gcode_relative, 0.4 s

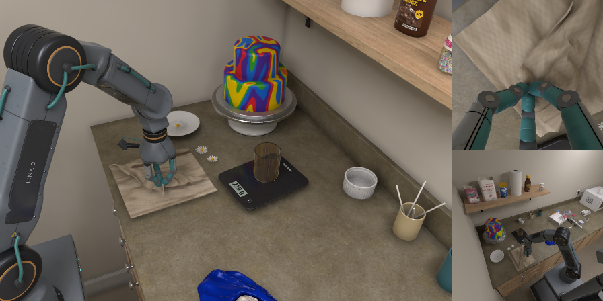R 436 246 57, 0 0 -100, 86 50 0, 1, tips 0 -7 148, 9 5 149, -7 5 149. Camera 253 -604 844, 32 71 -62, 92 -40 1

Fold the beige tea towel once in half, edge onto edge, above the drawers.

G91 G1 X3.5 Y3.5 Z5.0 A-0.4 B0.3 C0.0 S8.6
